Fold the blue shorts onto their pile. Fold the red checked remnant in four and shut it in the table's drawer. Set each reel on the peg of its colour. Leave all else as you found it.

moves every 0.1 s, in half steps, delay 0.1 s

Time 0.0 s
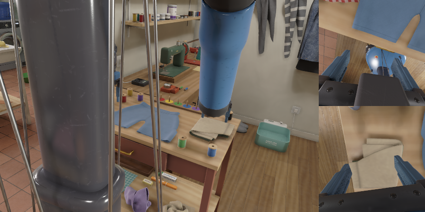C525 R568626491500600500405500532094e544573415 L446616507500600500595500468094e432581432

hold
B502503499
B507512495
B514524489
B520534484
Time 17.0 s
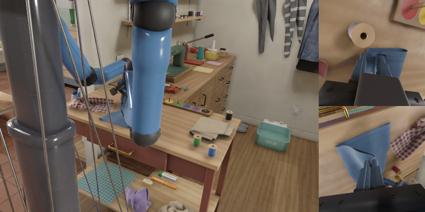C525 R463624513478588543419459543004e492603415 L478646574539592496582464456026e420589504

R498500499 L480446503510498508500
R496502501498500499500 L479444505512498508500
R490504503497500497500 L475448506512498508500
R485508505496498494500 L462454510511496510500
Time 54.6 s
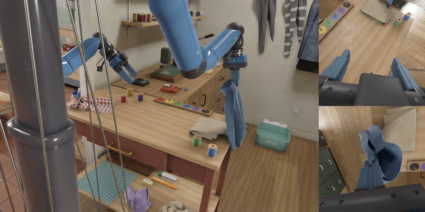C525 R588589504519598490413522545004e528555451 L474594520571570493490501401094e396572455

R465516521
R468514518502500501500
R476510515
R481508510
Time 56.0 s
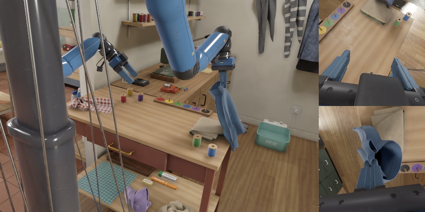C525 R578593510519598491413521545004e523556452 L474594520571570493490501401094e396572455

hold
hold
hold
hold
hold
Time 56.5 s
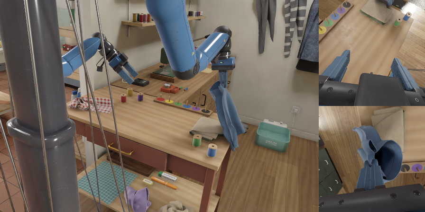C525 R578593510519598491413521545004e523556452 L474594520571570493490501401094e396572455

hold
hold
hold
R490502505
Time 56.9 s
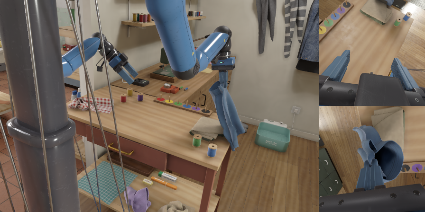C525 R578593510519598491413521545004e523556452 L474594520571570493490501401094e396572455

R476508513
R466512518
R460514522
R453516526
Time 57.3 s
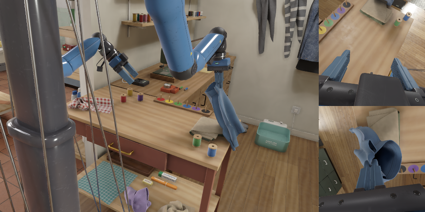C525 R573595513519598490413521545004e521557452 L474594520571570493490501401094e396572455

R449518529
R449520529
R450518527
R455516524
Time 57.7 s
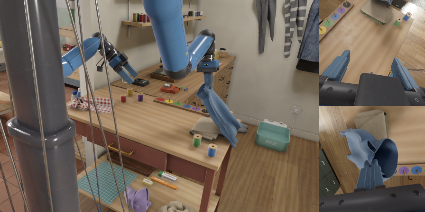C525 R562600519519598490413522545004e516557454 L474594520571570493490501401094e396572455

R460516522
R468512518
R476508513
R487502506
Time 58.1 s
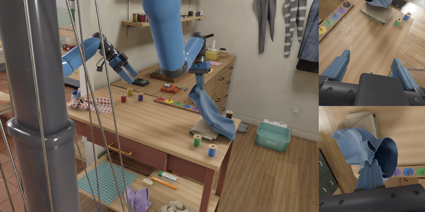C525 R554603523519598490413521545004e513557456 L474594520571570493490501401094e396572455

hold
hold
hold
hold
hold
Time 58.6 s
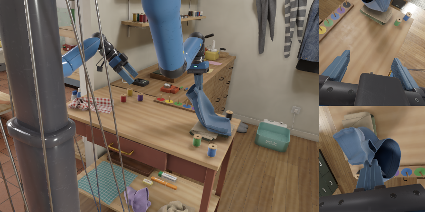C525 R553603524519598491413521545004e512557456 L474594520571570493490501401094e396572455

R505488491498500495500
R512476483493500489500
R515468476491500484500
R516464472488502479500
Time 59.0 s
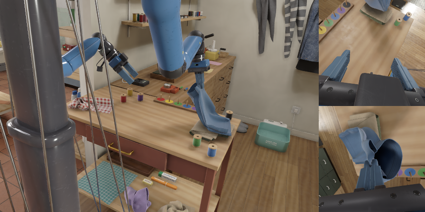C525 R555599521526596487415529544004e512558455 L474595520571570493490501401094e396572455

R514468473488500479500
R507474475490500481500
R500486477491500484500
R493494478492500487500
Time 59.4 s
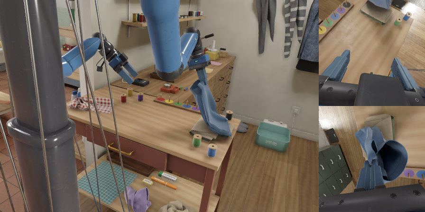C525 R557594516538590481420543542004e510559454 L474594520571570493490501401094e396572455

R487498478494500487500
R484498479495500490500
R485498484494500492500
R486498491
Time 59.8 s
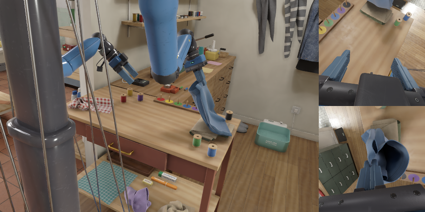C525 R555593511545586477424551540004e506561451 L474594520571570493490501401094e396572455

R485504499497502501500
R485514507500502506500
R482522515504502512500
R478528520506502519500
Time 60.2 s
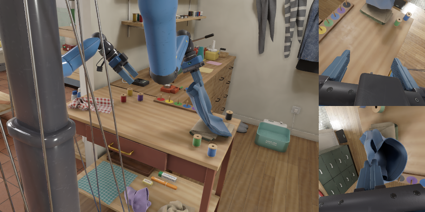C525 R551596512543587476423550540004e505562451 L474594520571570493490501401094e396572455

R476530521507502522500
R476532519507502522500
R482526515507502517500
R488518511504500512500
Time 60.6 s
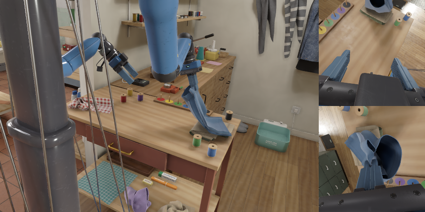C525 R546602516529593479417536544004e506560452 L474594520571570493490501401094e396572455

R492510506502500507500
hold
R500498500502500501500
hold
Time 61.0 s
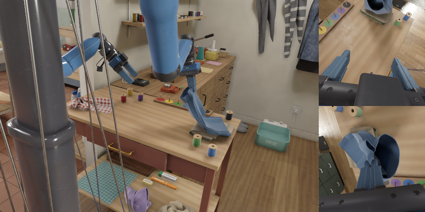C525 R545604517525595481416531544004e507560453 L474595520571570493490501401094e396572455

hold
R502500507502500501500
R505502517503500503500
R508502524505498504500
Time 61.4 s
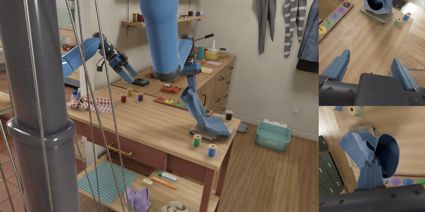C525 R546605519524595482416530545004e508559454 L474594520571570493490501401094e396572455

R511502527505498504500
R513504530507500505500
R514504533507500505500
R513504530507498505500
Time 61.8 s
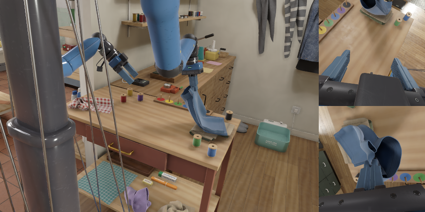C525 R548606525522597486415526545004e509557457 L474594520571570493490501401094e396572455

R511502529507498505500
R509502522505500504500
R507500517504500501500
hold
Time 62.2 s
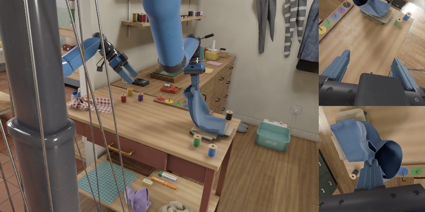C525 R550606530519598489414522546004e512554461 L474594520571570493490501401094e396572455

R499498502502500501500
R500498500
hold
hold
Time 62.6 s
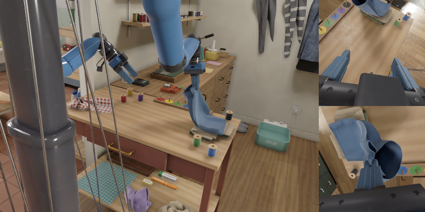C525 R551606531519598490414521546004e512554462 L474594520571570493490501401094e396572455

R506506496501500503500
R512516491504500508500
R517522489505500510500
R520526486507500511500
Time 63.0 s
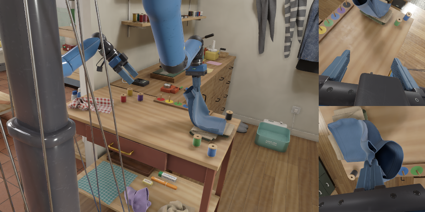C525 R552609530515599492413517546004e513554461 L474595520571570493490501401094e396572455

R522526485509500512500
R522526485508500513500
R522522485506500513500
R525518483506500513500
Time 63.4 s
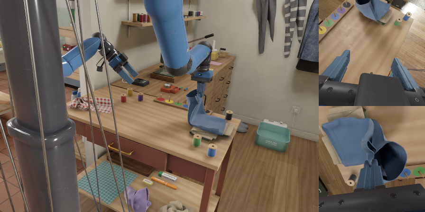C525 R558615526505600498412505547004e518555457 L474594520571570493490501401094e396572455

R529518483508500513500
R529516483509500516500
R529514485507500515500
R527512484506500513500
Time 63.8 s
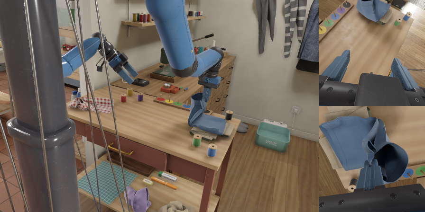C525 R563618523495600503412494547004e522555455 L474594520571570493490501401094e396572455

R522510487507500511500
R514508490
R508504496501500503500
hold
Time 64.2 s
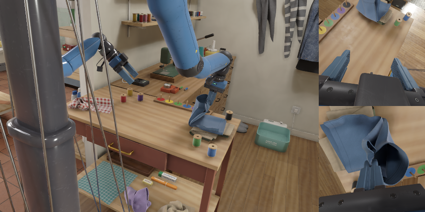C525 R568621520489599506412487546004e526554453 L474594520571570493490501401094e396572455

R500498500
hold
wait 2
L500502500
R500498500 L500506500
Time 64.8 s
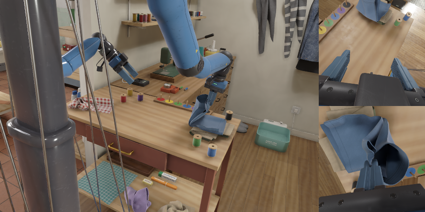C525 R568621521488599506412487546004e527554453 L474595520571570493490501401094e396572455

Re501514498 L498512499e500514500
Re499526497 L498518499e500524500
R498498499e499530497 L500524500e500530500
Re500530500 L500528500e500530500
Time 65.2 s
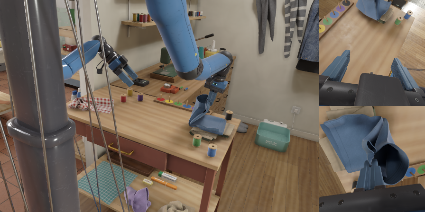C525 R568621521488599506412487546004e527557453 L473598520571570493490501401094e396575455

Re500534500 L500534500e500534500
Re502538501 L500536500e500538500
R500498500e502538501 L500538500e500540500
Re503538503 L500540500e500540500
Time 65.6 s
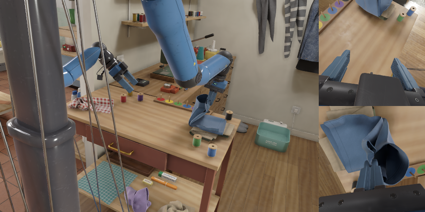C525 R568621521488599506412487546004e526566453 L474607520571570493490501401094e396584455

Re503536503 L500540500e500540500
Re503536503 L500538500e500540500
R500500500e505534504 L501536498e500540500
Re505530504 L501532498e500536500
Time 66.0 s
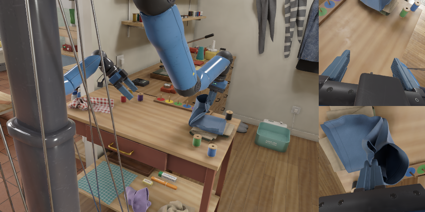C525 R568621521488599506412487546004e527575454 L474616520571570493490501401094e396593455

Re505526504 L498528499e500530500
Re503520503 L498522499e500524500
R500500500 L500516500e500516500
L500510500e500510500
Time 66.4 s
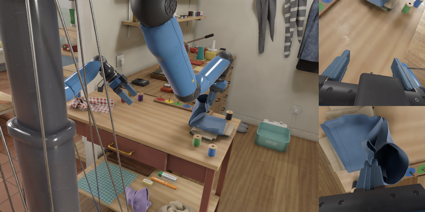C525 R568620521488599506412487546004e527579454 L474621520571570493490501401094e396598455

hold
hold
R501502498501500503500
R508508494504500508500
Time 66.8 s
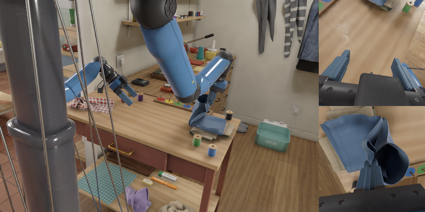C525 R568621521488599506412487546004e528580455 L474621520571570493490501401094e396599455

R517514489506500513500
R525520483510500519500
R529524483513500522500
R531524484512500521500
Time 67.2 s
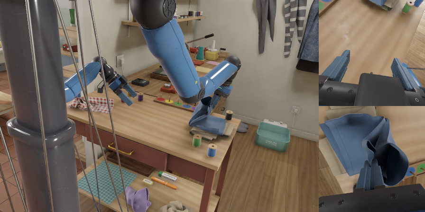C525 R572624518477597512415474545004e531579453 L473621520571570493490501401094e396599455

R527524484510500520500
R522524485510500519500
R522522487509500516500
R519524488508500513500
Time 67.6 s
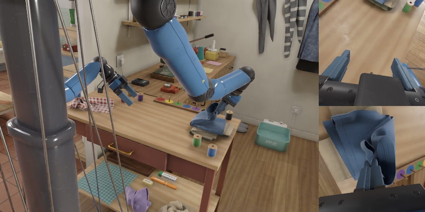C525 R578630515463591519420458542004e539576450 L474621520571570493490501401094e396599455

R519524488508500513500
R517522489508500513500
R516518491507500511500
R513516492506500508500
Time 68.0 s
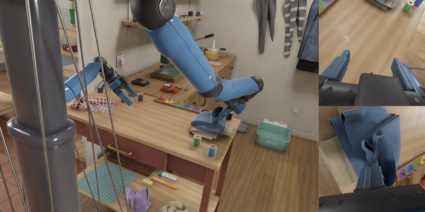C525 R582636512453585525425447539004e547570450 L474621520571570493490501401094e396599455

R508510494504500508500
R503504497
hold
hold
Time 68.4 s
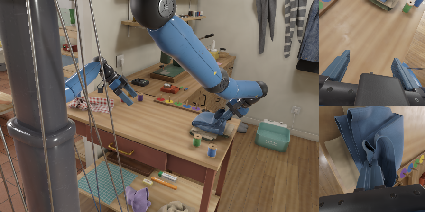C525 R583637511450582526427443538004e550566451 L474621520571570493490501401094e396599455

R501502496500500500518
R505506493
R507506492
R509506493
R511504493
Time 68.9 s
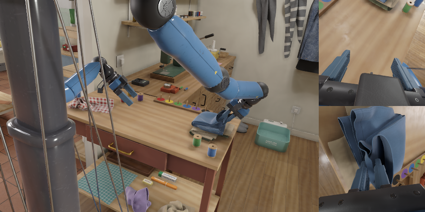C525 R584638510450582526427443538022e551566451 L474621520571570493490501401094e396599455

R513500492499500497500
R519498490
R521500488499500497500
R524500487499500497500
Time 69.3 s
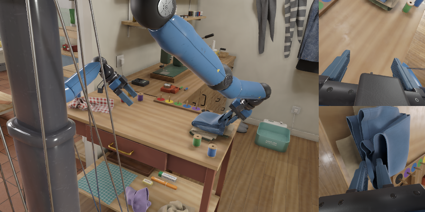C525 R587638508451583526426444538022e554563451 L474621520571570493490501401094e396599455

R524500487499500497500
R523498489498500495500
R519498488498500495500
R517500489498500495500
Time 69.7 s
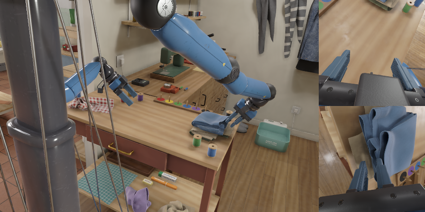C525 R592639506453585525425447539022e558557451 L474621520571570493490501401094e396599455

R515498493498500495500
R512488496494500492500
R512476496493500489500
R508464496492500487500
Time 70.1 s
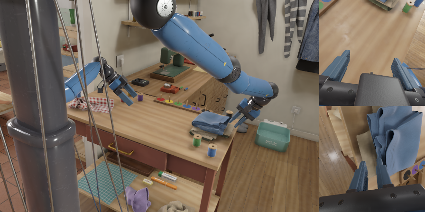C525 R596637504458588522422452541022e556561450 L474621520571570493490501401094e396599455

R508452496491500484500
R505454498493500485500
R504464499495500490500
R503480499496500494500
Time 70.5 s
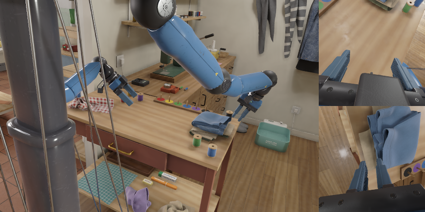C525 R598628503467593518418463543022e551567448 L474621520571570493490501401094e396599455

hold
hold
hold
R497498501501494498540
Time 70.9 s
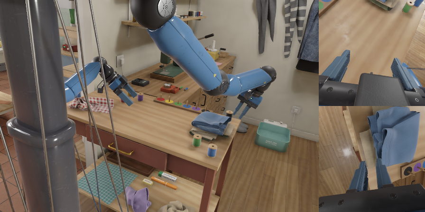C525 R598626503470594516417466544022e550568449 L474621520571570493490501401094e396599455

R496498501501488496540
R494500500501484496540
R491500501499480496540
R491500501500476494540
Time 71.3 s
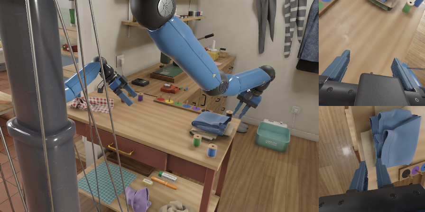C525 R597626503470594514413467537023e549568449 L474621520571570493490501401094e396599455

R491498501500474494529
R491498501500472494500
R491498501501470492500
R489500502501470492500
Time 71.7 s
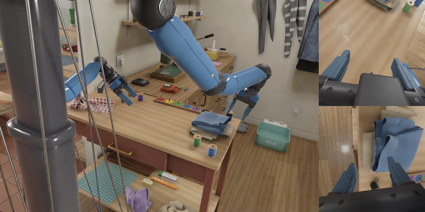C525 R596626504473596509406471519066e548569450 L474621520571570493490501401094e396599455

R489500502501468492500
R489500502501466490500
R489500502501466490500
R489500502499466491500
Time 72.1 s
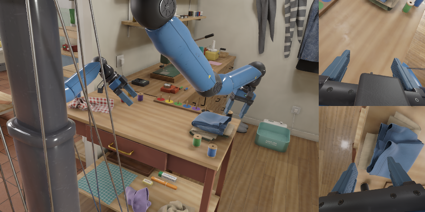C525 R593626504479598503403479492066e543572452 L474621520571570493490501401094e396599455

R489500502499464491500
R489500502501464490500
R489498502501464490500
R489498502501464492500
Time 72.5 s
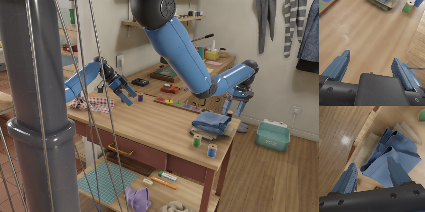C525 R591626505485599499406485469066e540574452 L474621520571570493490501401094e396599455

R489500502503466492500
R488500504503468492500
R488500504500468494500
R490500503502470494500
